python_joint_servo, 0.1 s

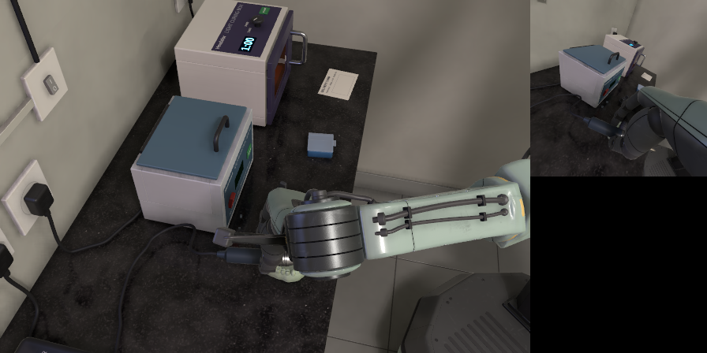R joints 12 25 76 -40 -104 112, 600 -254 85, 19 -14 -97, -62 -78 -1, 19, tips 19 37 148, 31 74 150, 8 75 149, -14 52 67. Torso joints 672. Camera 830 120 732, -35 -58 -74, -86 52 0
arm.servo_j([0.208, 0.442, 1.322, -0.692, -1.821, 1.958])
arm.gripper.move(0.019)
arm.move_thumb(0.019, 0.037, 0.148)
arm.move_index(0.031, 0.074, 0.150)
arm.move_middle(0.008, 0.075, 0.149)
arm.move_ring(-0.014, 0.052, 0.067)
torso.move(0.672)

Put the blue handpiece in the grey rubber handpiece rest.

arm.servo_j([0.213, 0.406, 1.377, -0.704, -1.866, 1.980])
arm.gripper.move(0.004)
arm.move_thumb(0.022, 0.056, 0.143)
arm.move_index(0.029, 0.063, 0.146)
arm.move_middle(0.007, 0.068, 0.147)
